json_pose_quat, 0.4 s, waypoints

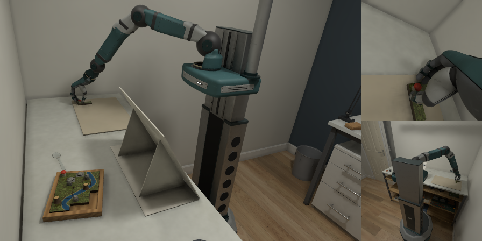R 569 -454 38, 0 0 -100, 73 -68 0, 29, tips 15 25 124, 21 69 126, 4 69 125. Base. Camera 758 982 584, -47 -78 -42, -87 48 10
{"arm": {"position": [0.569, -0.454, 0.038], "rotation": [0.001, -0.918, -0.397, -0.001], "gripper": 0.029, "thumb": [0.015, 0.025, 0.124], "index": [0.021, 0.069, 0.126], "middle": [0.004, 0.069, 0.125]}, "base": [0.000, 0.000, 0.000]}

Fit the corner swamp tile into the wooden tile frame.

{"arm": {"position": [0.570, -0.453, 0.033], "rotation": [0.000, -0.918, -0.397, -0.001]}}
